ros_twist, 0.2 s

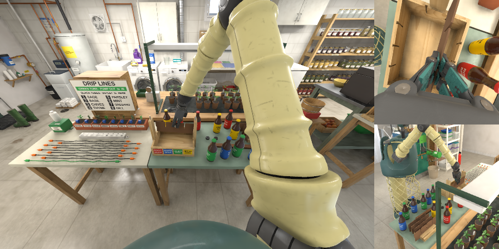R 779 -266 966, 14 25 -96, 88 -47 1, 2. Base. Camera 128 -38 1515, 70 -34 -62, -44 -90 0

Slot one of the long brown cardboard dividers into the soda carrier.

twist: {linear: {x: 0.013, y: -0.001, z: -0.053}, angular: {x: 0.00, y: 0.00, z: 0.00}}
gripper: {position: 0.000}
cmd_vel: {linear: {x: 0.000, y: 0.000}, angular: {z: 0.00}}
